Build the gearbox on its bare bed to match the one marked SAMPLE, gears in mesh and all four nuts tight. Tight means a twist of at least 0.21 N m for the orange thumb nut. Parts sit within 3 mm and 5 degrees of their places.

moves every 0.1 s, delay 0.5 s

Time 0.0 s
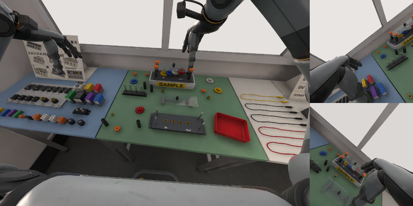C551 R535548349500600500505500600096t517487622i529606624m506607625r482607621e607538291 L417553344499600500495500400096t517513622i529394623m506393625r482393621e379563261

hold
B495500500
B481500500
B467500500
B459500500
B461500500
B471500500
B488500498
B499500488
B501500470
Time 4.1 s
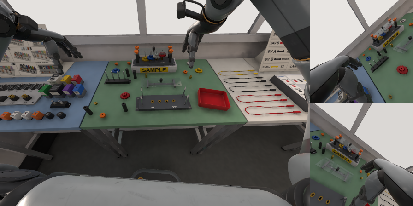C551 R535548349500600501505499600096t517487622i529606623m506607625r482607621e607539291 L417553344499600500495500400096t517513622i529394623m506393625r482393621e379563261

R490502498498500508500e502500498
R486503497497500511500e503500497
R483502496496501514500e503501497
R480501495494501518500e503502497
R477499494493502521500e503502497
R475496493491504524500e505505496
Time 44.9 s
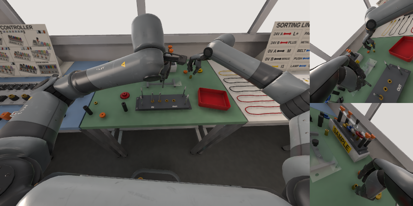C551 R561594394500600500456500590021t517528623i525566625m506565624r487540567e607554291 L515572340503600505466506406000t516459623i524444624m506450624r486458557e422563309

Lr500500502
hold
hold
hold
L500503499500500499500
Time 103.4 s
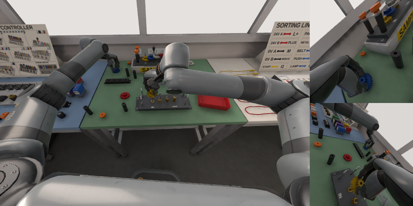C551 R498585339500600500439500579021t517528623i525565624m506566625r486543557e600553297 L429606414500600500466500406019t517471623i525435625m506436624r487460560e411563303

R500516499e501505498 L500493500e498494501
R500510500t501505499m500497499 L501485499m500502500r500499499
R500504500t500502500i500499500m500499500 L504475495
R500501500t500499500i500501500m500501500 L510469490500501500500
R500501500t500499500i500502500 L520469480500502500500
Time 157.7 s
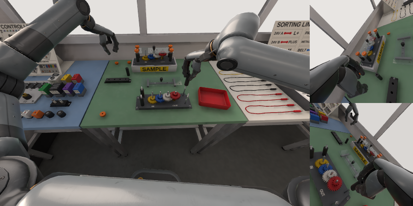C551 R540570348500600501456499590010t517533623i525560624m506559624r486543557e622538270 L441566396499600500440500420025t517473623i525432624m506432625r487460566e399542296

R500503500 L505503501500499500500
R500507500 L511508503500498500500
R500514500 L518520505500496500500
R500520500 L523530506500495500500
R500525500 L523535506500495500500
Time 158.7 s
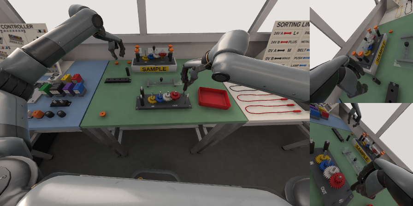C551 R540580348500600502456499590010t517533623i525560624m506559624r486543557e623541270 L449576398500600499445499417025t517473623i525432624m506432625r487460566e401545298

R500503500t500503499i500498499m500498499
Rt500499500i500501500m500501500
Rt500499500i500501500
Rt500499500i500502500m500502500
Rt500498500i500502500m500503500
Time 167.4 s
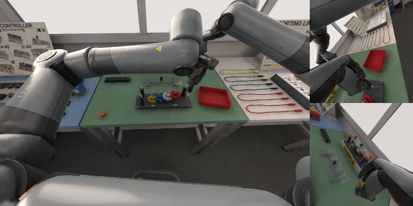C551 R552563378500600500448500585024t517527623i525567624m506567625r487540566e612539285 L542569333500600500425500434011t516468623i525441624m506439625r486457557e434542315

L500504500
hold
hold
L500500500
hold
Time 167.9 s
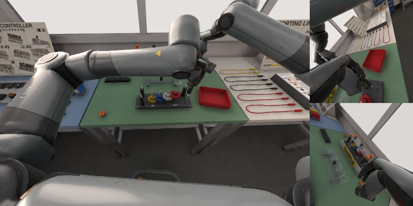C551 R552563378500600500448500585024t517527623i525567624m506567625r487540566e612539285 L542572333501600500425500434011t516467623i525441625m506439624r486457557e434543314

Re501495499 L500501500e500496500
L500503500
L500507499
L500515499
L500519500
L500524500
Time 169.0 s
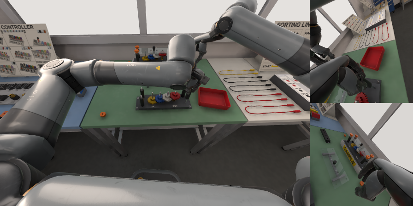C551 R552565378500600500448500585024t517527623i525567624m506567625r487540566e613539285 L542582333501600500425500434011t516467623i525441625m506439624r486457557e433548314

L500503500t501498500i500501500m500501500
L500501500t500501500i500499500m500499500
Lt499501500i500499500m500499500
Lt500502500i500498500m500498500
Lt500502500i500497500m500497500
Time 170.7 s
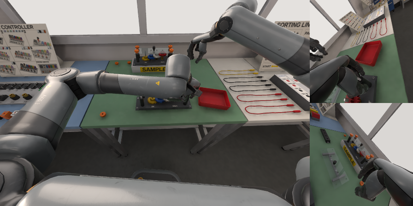C551 R552565378500600500448500585024t517527623i525567624m506567625r487540566e613539285 L542593333501600500425501434025t516474624i525432625m506433625r487459565e432555314

R471503501500512499500 L465468504499507500500m500496500e468486491
R463511502500515500500 L455478505500509500500
R460516502501516500500 L450488505500509500500
R459520502501517500500 L448495503499510500500
R459523501500517500500 L448500501499510501500
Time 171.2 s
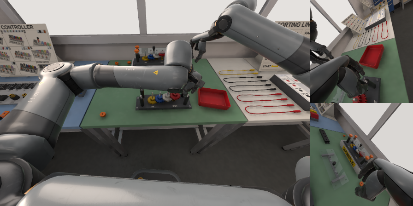C551 R550564378500600500450500586024t517527623i525567624m506567625r487540566e612539286 L540582334501600500424501435026t516474624i525432625m506432625r487460566e430549314

R460526501500517500500 L448504499500510501500
R462527502501516500500 L448507497500510500500
R467528501501513500500 L448509495499510500500
R475525501500510500500e476508513 L449510493499510501500e467490458
R485520500500506500500e485504508 L450512492500510501500
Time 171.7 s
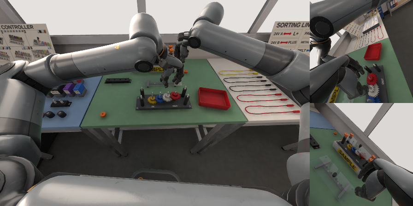C551 R531570379500600500475500597024t517527623i525567624m506567625r487540566e603541294 L516571336501600500415501447033t517478624i526428625m506428625r487460566e409545304

R494513500500503500500e493505503 L450513490500510501500
Re498502501 L451514488499509501500
R500501500 L451516487499509500500
L452517486500509500500
L452517485500509501500
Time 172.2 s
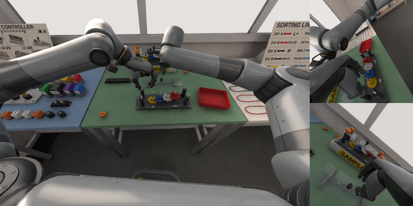C551 R512586380500600500503500600024t517527623i525567624m506567625r487540566e587547304 L486575333501600500406501466033t517478624i526428625m506428625r487460566e385542278

L453519484499509501500
L456520484499508500500
L461521485500507501500
L467519487500506501500
L478515491499504501500
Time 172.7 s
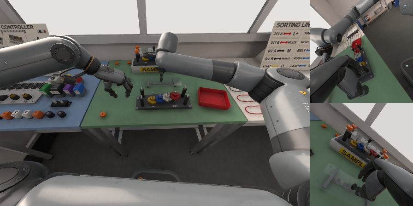C551 R511588380500600500505500600024t517527623i525567624m506567625r487540566e586548305 L462583327501600501402501481033t517478624i526428625m506428625r487460566e379531258

L488512495499502501500
hold
L499502499
L500500499500500500500
hold
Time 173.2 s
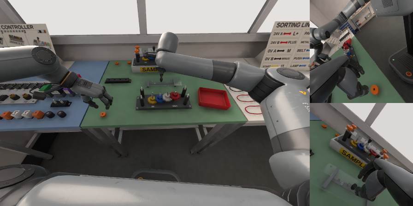C551 R511588380500600500505500600024t517527623i525567624m506567625r487540566e586548305 L440593318500600501400500495033t517478624i526428625m506428625r487460566e383516244

hold
R501503500
R501507500
R501513500
R500518500
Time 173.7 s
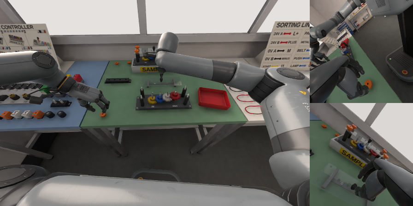C551 R511588380500600500505500600024t517527623i525567624m506567625r487540566e586548305 L437596317500600500400500497033t517478624i526428625m506428625r487460566e383515243

R500518500
R500516500
R500512500
R500507500
R500503500
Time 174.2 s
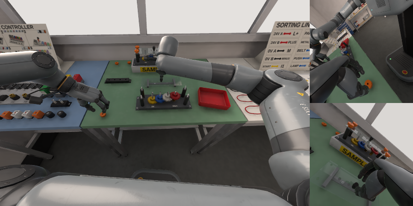C551 R511594380500600500505500600024t517527623i525567624m506567625r487540566e586550305 L437596317500600500400500497033t517478624i526428625m506428625r487460566e383515243

hold
hold
Rt500504500i500495500m500495500
Rt500509500i499491500
Rt500506500i500496500m500495500
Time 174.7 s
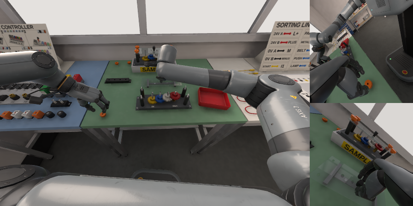C551 R511599380500600500505500600024t517527623i525567624m506567625r487540566e586553304 L437596317500600500400500497033t517478624i526428625m506428625r487460566e383515243

Ri500495500m500495500
Ri500498499m500499499
Rt501507498i500495498m500497498r500500498
Rt501510497i500495498m500497498r500500497
hold
Ri500494499m500496499r500500497
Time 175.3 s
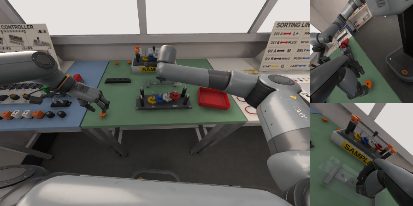C551 R511599380500600500505500600013t517532623i525562625m506562625r487540566e586553304 L437596317500600500400500497033t517478624i526428625m506428625r487460566e383515243

R500500500r500500497
hold
Rr500500497
hold
R500498499
R500494499t501509497r500501498
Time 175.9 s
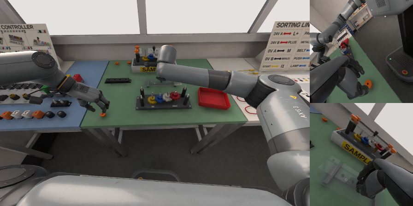C551 R511599380500600500505500600010t516533623i525560625m506560624r487540563e586553304 L437596317500600500400500497033t517478624i526428625m506428625r487460566e383515243

R500490500
R500490500
R500492500r500501499
Rt502511497i499493497
R500498500t502512496i499492497m500495498r500501499
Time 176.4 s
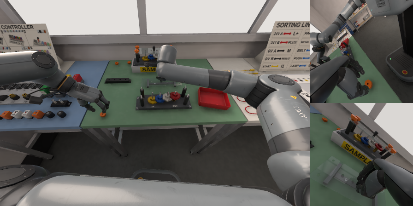C551 R511599380500600500505500600010t516533623i525560625m506560624r487540559e586553304 L437596317500600500400500497033t517478624i526428625m506428625r487460566e383515243

Rt502514496r500501499
hold
R500496500m500494498
R500490499
R500480496
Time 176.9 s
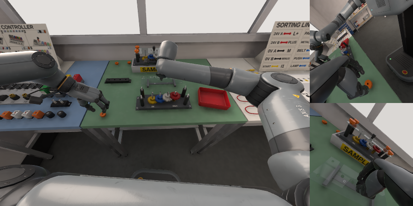C551 R511595380500600500505500600010t516533623i525560624m506560624r487542557e586552304 L437596317500600500400500497033t517478624i526428625m506428625r487460566e383515243

R500469491e504484499
R501463482e508481498
R501463472500501500500e512484495
R501469464e513487493
R501476458e516488491
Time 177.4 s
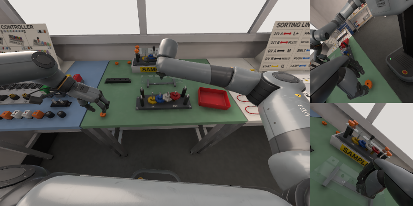C551 R511592380500600500505500600010t516534623i525560624m506560624r486543556e586551304 L437596317500600500400500497033t517478624i526428625m506428625r487460566e383515243

R502484453
R502490451500501499500
R502498454
R501506461
R501510473
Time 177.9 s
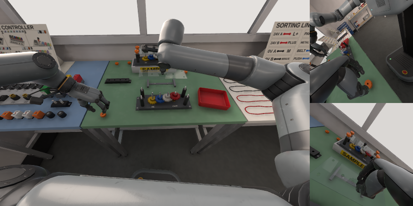C551 R512575366500600500505500600010t516534623i525560624m506559624r486543556e591543302 L437597317500600500400500497033t517478624i526428625m506428625r487460566e383516244

R500511485
R500508494
R500504498499500500500
hold
hold
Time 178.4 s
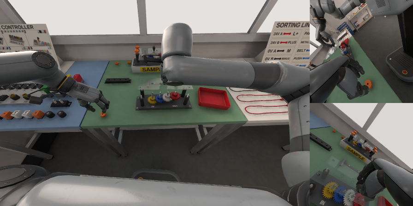C551 R513573343500600501506499600010t516534623i525560624m506559624r486543556e599541298 L437596317500600500400500497033t517478624i526428625m506428625r487460566e383515244

hold
R500501500
R501504500500499500500
R501507500500498500500
R500509500
R500508500
R500505500
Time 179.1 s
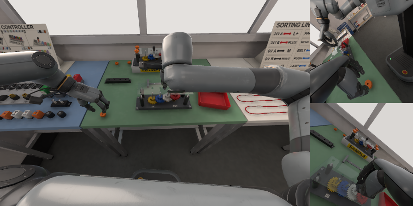C551 R513576340500600500506500600010t516534623i525560624m506559624r486543556e600543297 L437596317500600500400500497033t517478624i526428625m506428625r487460566e383515243

hold
hold
hold
R500503500
R500506500
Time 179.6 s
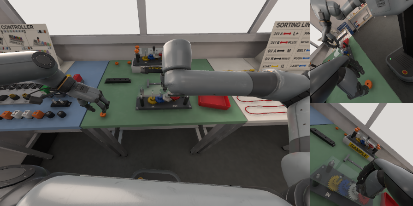C551 R513580340500600500505500600010t516534623i525560624m506559624r486543556e601545296 L437596317500600500400500497033t517478624i526428625m506428625r487460566e383515243

R500506499
R500505499
hold
hold
hold
R500500500t501507498i500496499m500497499
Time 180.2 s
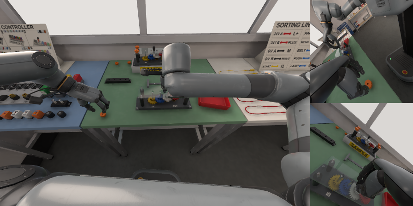C551 R513582340500600500505500600010t516534623i525560624m506559624r486543556e601546296 L437596317500600500400500497033t517478624i526428625m506428625r487460566e383515243

R500501500t501500500i500499500m500499500
Rt500499500i500501500m500501500
R500499500t500499500i500502500m500502500e501495500
R500492500t500499500i500502500m500503500
R501485501t500501500i500499500m500500499
R504479506500499500500t500495500i500505500m500505500r500500501
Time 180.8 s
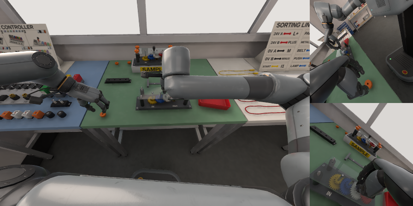C551 R513584340500600500505500600010t516534623i525560625m506560624r486543556e601547296 L437596317500600500400500497033t517478624i526428625m506428625r487460566e383515243

R508478513500497500500t500491500i501509500m500509500r500499505
R516484526500494500500
R525492539500492500500m500506500r500499505
R529499544500491501500r500499505
R529505546500491501500r500499505e509503492
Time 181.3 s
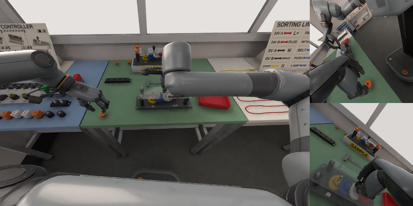C551 R513580340500600500505500600014t517531623i525562625m506562624r486543556e601544296 L437596317500600500400500497033t517478624i526428625m506428625r487460566e383515243

R528508546500491500500r500499504e506501495
R528511545500491500500
R528513545501491500500 L500500500
R528514545501491500500
R528516544501491500500
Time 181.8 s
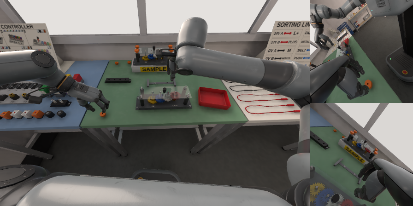C551 R523573356500600500493500600032t517523623i526571625m506571624r487541563e606542292 L437596317500600500400500497033t517478624i526428625m506428625r487460566e383515243

R527517543501491500500
R527519543501491500500
R526521542501491500500
R523522537500492500500
R519521531500494500500
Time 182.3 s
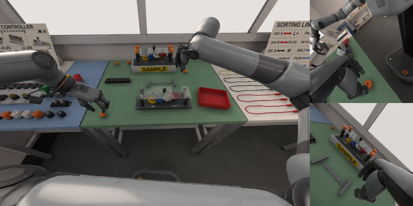C551 R538579381500600499476501597033t517522623i526571625m506572624r487540567e606545292 L437596317500600500400500497033t517478624i526428625m506428625r487460566e383515243

R512517520501496500500
R505512510
R502507503
hold
hold
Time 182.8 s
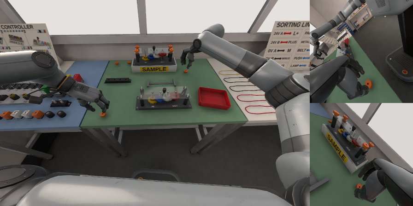C551 R552589404500600499460501592033t517522623i526571625m506572624r487540567e596550300 L437596317500600500400500497033t517478624i526428625m506428625r487460566e383515243

hold
L500503500
L500506500
L500512501
L501517501
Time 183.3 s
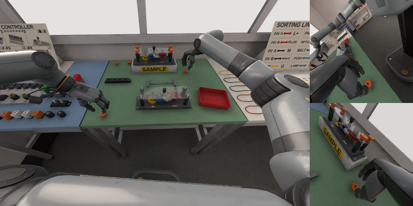C551 R556595410500600500457500590033t517522623i526571625m506572624r487540567e590552303 L437596317500600500400500497033t517478624i526428625m506428625r487460566e383515243

L500518501
L500516500
L500511500
L500507499
hold
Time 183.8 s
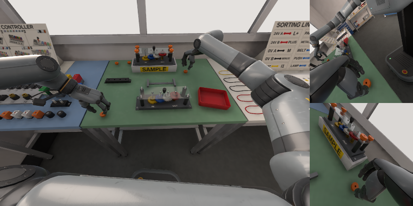C551 R556595410500600500457500590033t517522623i526571625m506572624r487540567e590552303 L437600317500600500400500497033t517478624i526428625m506428625r487460566e382517245

hold
Lt500496500i500503500m500503500
Lt500494500i500505500m500505500
Lt500494500i500505500m500505500
L500500500t500495500i499505500m500505500
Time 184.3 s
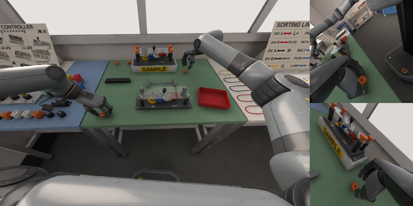C551 R556595410500600500457500590033t517522623i526571625m506572624r487540567e590552303 L437607317500600500400500497033t517478624i526428625m506428625r487460566e381521247

Lt500496500i500505500m500505500
Lt500498499i500501499m500502499
Lt500494498i500502499m500502498r500500498
Lt501489497i500503499m500504498r500500497
Lt501490497
Li500505499r500500497
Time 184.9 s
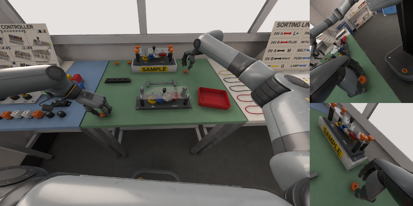C551 R556595410500600500457500590033t517522623i526571625m506572624r487540567e590552303 L437606317500600500400500497023t517473624i525434625m506433625r487460566e381520247

Lm500506498r500500497
Lt500492498
Lr500500497
L500499500
L501494500
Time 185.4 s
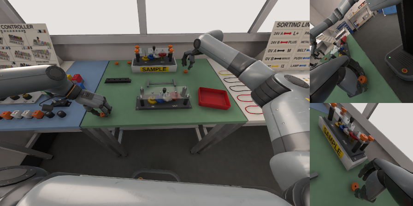C551 R556595410500600500457500590033t517522623i526571625m506572624r487540567e590552302 L437606317500600500400500497020t517471623i525434625m506434625r487460564e381520247

L504487501t501491498r500499498
L514479503
R500500500 L523472506
L531469508r500499499
L536470509
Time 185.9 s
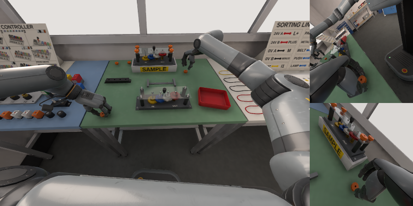C551 R556595410500600500457500590033t517522623i526571625m506572624r487540567e590552302 L437606317500600500400500497020t517471623i525435625m506434624r487460560e381520247

L538471510
L539473511
L540475511e502531538
L542477512e509527544
L543481512e514524545
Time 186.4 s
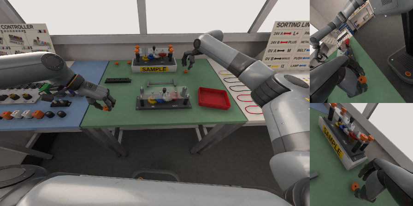C551 R555595410500600500457500590033t517522623i526571625m506572624r487540567e590552303 L446594320500600500400500497020t517471623i525435625m506434624r487459558e380522248

L543486511e519518544
L536496509500501500500
L527505507
L516509504500500499500
L506509502
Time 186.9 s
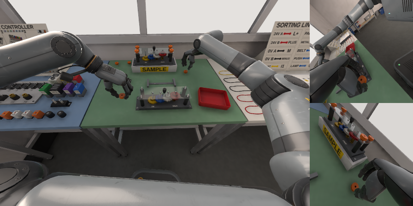C551 R555595410500600500457500590033t517522623i526571625m506572624r487540567e590552303 L468580326499600500400499497020t517471623i525435625m506434624r487458557e380538267

L501507500
hold
hold
hold
R500502500 L499501500
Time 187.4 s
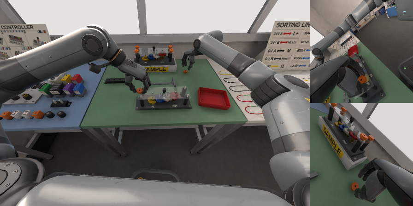C551 R555595410500600500457500590033t517522623i526571625m506572624r487540567e590552302 L485579331499600500400499498020t517471623i525435625m506434624r487458557e388546284

R501505500 L499504500
R501511500 L500507500
R501516500 L501508499
R501517500 L501507499
R501515500 L500505500
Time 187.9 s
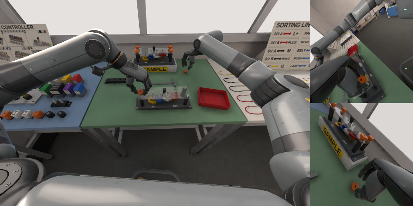C551 R555595410500600500457500590033t517522623i526571625m506572624r487540567e590552303 L485581331500600500400500498020t517471623i525435625m506434624r487458557e388547284

R500511500
R500506500
R500502500e501497499
hold
hold
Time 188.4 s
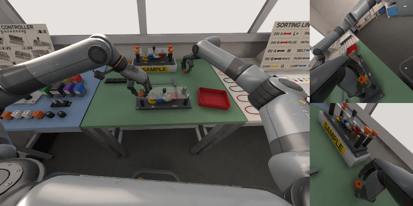C551 R556602410500600500457500590033t517522623i526571625m506572624r487540567e590555302 L485584331500600500400500498020t517471623i525435625m506434624r487458557e388548284

Rt500502500i500497500m500497500
Rt500505500i499494500m500495500
hold
Rt500504500i499494500m500495500
Rt500501500i500498500m500495500
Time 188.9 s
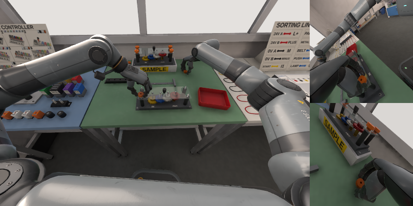C551 R556605410500600500457500590033t517522623i526571625m506572624r487540567e590555302 L485584331500600500400500498020t517471623i525435625m506434624r487458557e388549284

Rt501502499i500498499m500499499
R500501500t501506499i500497499m500499499r500500498
Rt501508498r500500497
hold
Ri500495499m500497500r500500497
Rm500497499r500500497
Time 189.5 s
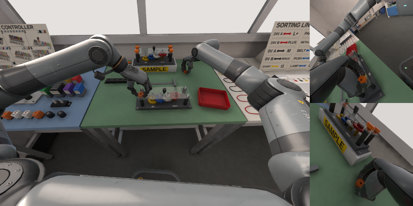C551 R556605410500600500457500590023t516526624i525565625m506566625r487540567e590555302 L485584331500600500400500498020t517471623i525435625m506434624r487458557e388549284

Rm500496499
Rt500507499r500500497
R500499499
R500493499500499500500t501508499r500501497 L500501500
R500486497 L500503500
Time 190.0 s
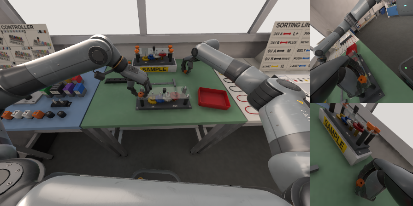C551 R556605410500600500457500590022t517528623i525565625m506566624r487540563e590555302 L485584331500600500400500498020t517471623i525435625m506434624r487458557e388549284

R497477487500497500500r500501498 L500503500
R495471476500493500500t501509498r500501498 L500502499t501494499i500504499m500504499r500499499
R494469466500491500500i500495499 L500501499t500498500i500501500m500501500r500499500
R492472460499490500500t501510497m500496498r500501499 Lt500501500i500499500m500499500r500501500
R491475456499488500500i500494498 Lt500501500i500498500m500499500r500501501
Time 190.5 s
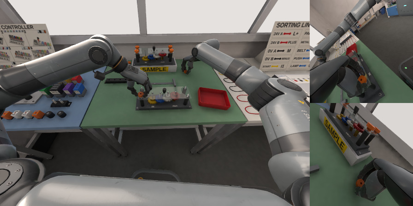C551 R556604410500600500456500590022t516527623i525564625m506565624r487541559e590555302 L485584331500600500400500498020t517471623i525435625m506434624r487458557e388549284

R490477455499488501500e526487477 L500499500t500502500i500498500m500498500
R490480454499488501500t501509498m500496499 L500493500t500502500i500497500m500497500
R491481453499487500500 L499485500500499500500t500504500i500497500m500496500
R491483452499487500500 L496480506500497500500t500503500i500496500r500501502
R490485452499487501500 L493478515500494500500r500501505
